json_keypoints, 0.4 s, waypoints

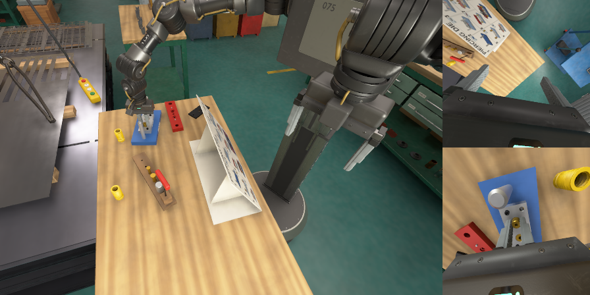R 488 -578 911, 0 0 -100, 72 -70 0, 16. L 510 132 1342, 0 0 -100, 0 100 0, 110. Base. Camera 845 163 1635, -52 -40 -76, -67 74 6
{"right": {"points": [488.1, -577.6, 1030.7, 474.7, -565.0, 910.7, 500.9, -590.5, 910.7]}, "left": {"points": [510.8, 132.4, 1461.9, 510.3, 197.3, 1341.9, 510.4, 67.3, 1341.9]}, "base": [0.0, 0.0, 0.000]}

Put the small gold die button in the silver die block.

{"right": {"points": [487.2, -578.2, 1028.0, 479.7, -571.3, 908.0, 494.4, -585.6, 908.0]}, "left": {"points": [511.1, 132.5, 1461.8, 510.5, 197.5, 1341.8, 510.7, 67.5, 1341.8]}}
